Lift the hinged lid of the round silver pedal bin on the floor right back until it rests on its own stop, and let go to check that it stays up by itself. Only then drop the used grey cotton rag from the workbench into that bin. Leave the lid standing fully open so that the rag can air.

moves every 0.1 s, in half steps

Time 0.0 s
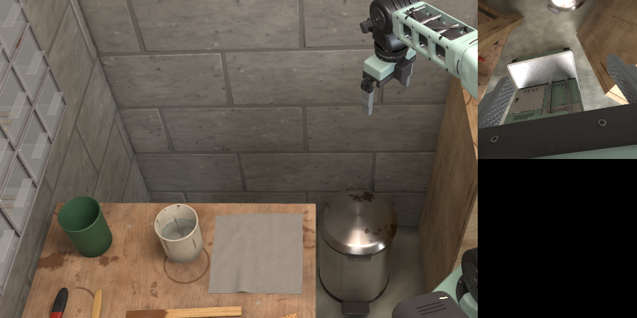C552 R558758490500600500575500566110e596691414

R499498497500500500482
R499518497
R499550494502500501463
R497584493501500503500
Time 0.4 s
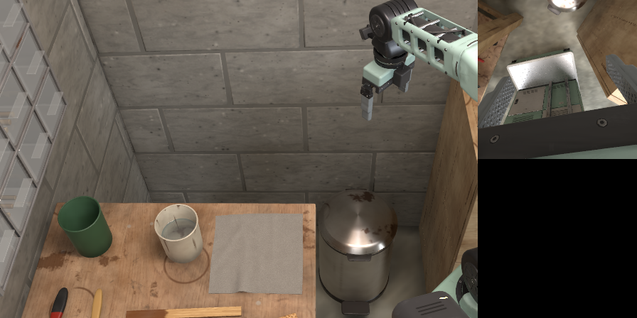C552 R558764490500600500575500566092e596691415

R498602492502500504460
R497614493502500504478
R497618491504502505468
R496620492503502507500
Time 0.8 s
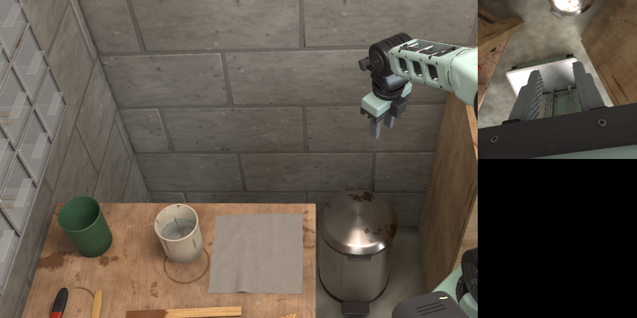C552 R557787489497600501575502566036e595692418

R496620492504502508482
R496620492504502508500
R494618491506502509482
R494620491508504510500
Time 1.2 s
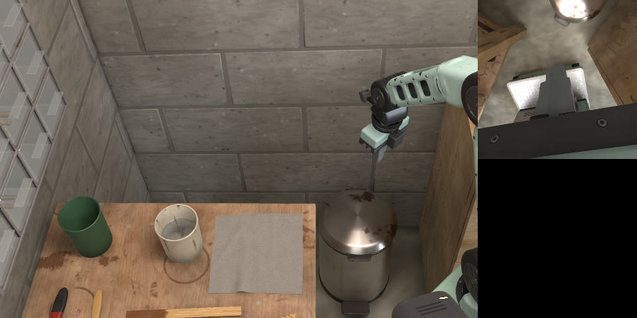C552 R556810488491600504576504565000e592695428

R496620492508504510500
R496620492510506510500
R496618492510506510500
R494620491512506511500
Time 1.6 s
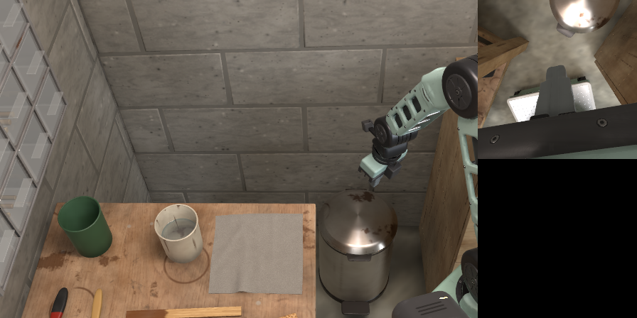C552 R555834487485598511578505562000e588702441

R494620491512506511500
R494618491514508512500
R495616489515508513500
R495618489517510514500
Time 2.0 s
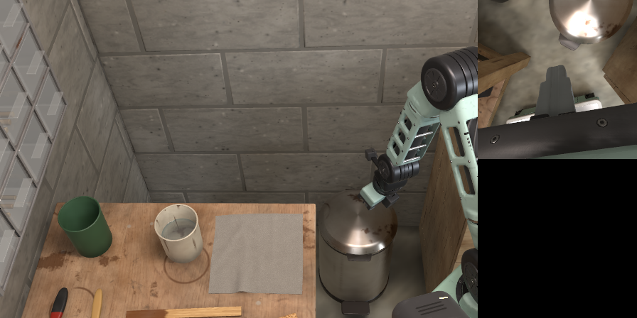C552 R554858485479596520581506559000e583716460

R495618489518510513500
R495618487521512512500
R495616487521512512500
R496616485523514513500
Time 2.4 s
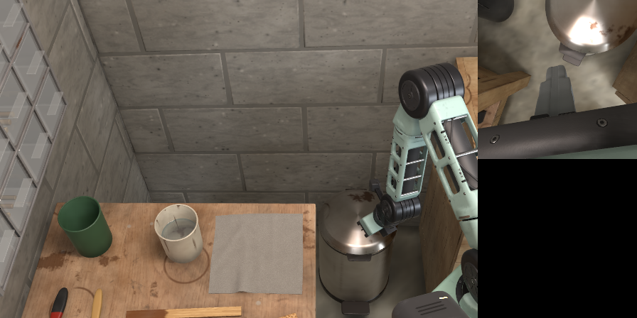C552 R553881483473590534585505553000e578741477

R497616486525516513500
R498616482526516511500
R500614483529518511500
R499612480529518511500
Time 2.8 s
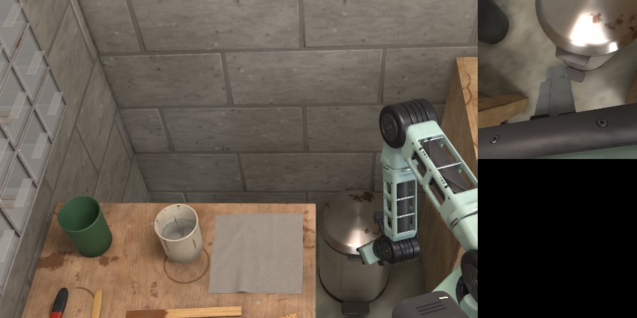C552 R553903480472581552590503544000e571774485

R502608477532520510500
R502594477529518508500
R504578481525516505500
R502552487517510504500
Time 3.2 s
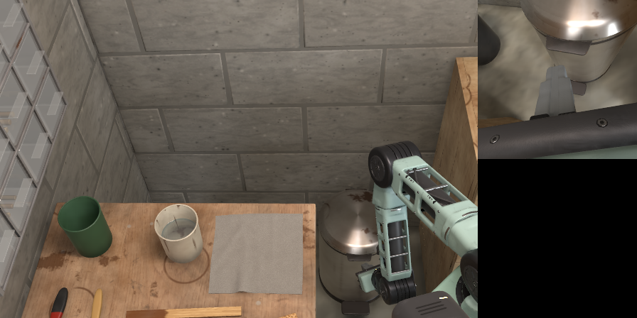C552 R553921476475569568594500534000e566806481

R500524493509506501500
hold
hold
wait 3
R500496500
